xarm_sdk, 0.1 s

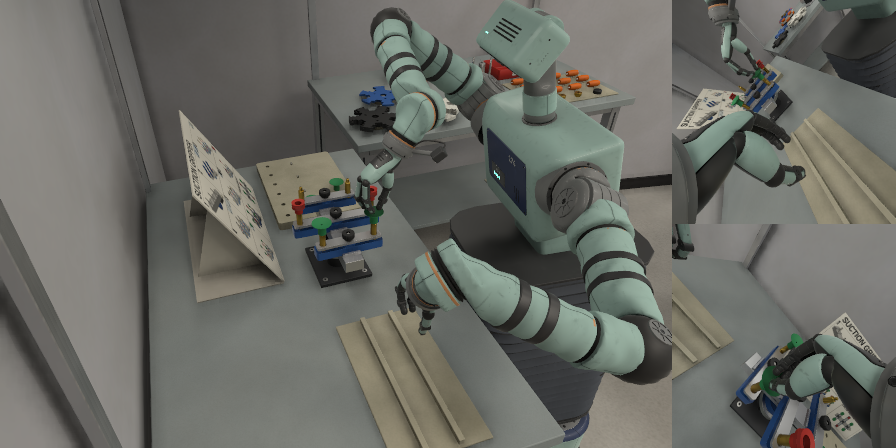R 442 86 179, 0 0 -100, 98 20 0, 5, tips 13 31 104, 18 48 105, 3 48 105. L 442 356 139, 1 0 -100, -13 99 0, 36, tips 13 -15 104, 18 -64 105, 3 -63 105. Base. Camera 656 911 750, -13 -80 -58, -98 18 -3
right.set_servo_cartesian([442.1, 85.8, 178.8, -180.0, 0.0, 101.4])
right.set_gripper_position(50)
right.move_thumb(12.7, 30.8, 104.5)
right.move_index(17.7, 48.0, 105.3)
right.move_middle(3.5, 48.4, 105.3)
left.set_servo_cartesian([441.5, 356.4, 139.5, -179.9, 0.3, -172.6])
left.set_gripper_position(377)
left.move_thumb(12.7, -15.0, 104.3)
left.move_index(17.9, -63.5, 105.1)
left.move_middle(3.1, -63.2, 105.0)
base.move(0.0, 0.0, 0.0)

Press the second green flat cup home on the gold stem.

right.set_servo_cartesian([441.8, 85.9, 177.1, -179.9, 0.0, 101.4])
right.set_gripper_position(57)
right.move_thumb(12.8, 30.4, 104.2)
right.move_index(17.7, 47.9, 105.5)
right.move_middle(3.5, 48.6, 105.0)
left.set_servo_cartesian([441.7, 356.3, 139.4, -180.0, 0.3, -172.6])
left.set_gripper_position(379)
left.move_thumb(12.9, -14.8, 104.3)
